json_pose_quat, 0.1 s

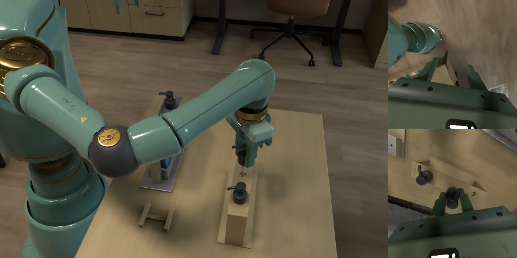R 516 -427 185, 1 0 -100, -19 98 0, 31. L 331 236 293, -7 11 -99, 86 51 0, 68. Base. Camera 265 -966 776, 18 73 -66, 97 -24 0
{"right": {"position": [0.516, -0.427, 0.185], "rotation": [0.003, -0.098, 0.995, -0.001], "gripper": 0.031}, "left": {"position": [0.331, 0.236, 0.293], "rotation": [0.056, -0.492, -0.868, -0.032], "gripper": 0.068}, "base": [0.000, 0.000, 0.000]}

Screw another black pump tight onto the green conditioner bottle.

{"right": {"position": [0.517, -0.427, 0.190], "gripper": 0.021}, "left": {"position": [0.331, 0.237, 0.293]}}
